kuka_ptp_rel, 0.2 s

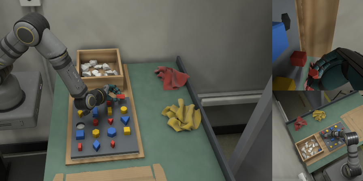R joints 16 38 -6 119 -78 -63 -25, 516 3 73, 75 11 -66, 4 98 21, 17, tips 12 25 104, 18 56 106, 3 54 105. Torso joints 505. Base. Camera 421 -851 897, 15 72 -67, 99 -16 5

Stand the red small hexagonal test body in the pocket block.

PTP_REL {A1 -0.35, A2 -1.79, A3 -0.18, A4 0.94, A5 -0.55, A6 1.64, A7 4.85}
GRIP(2.5)
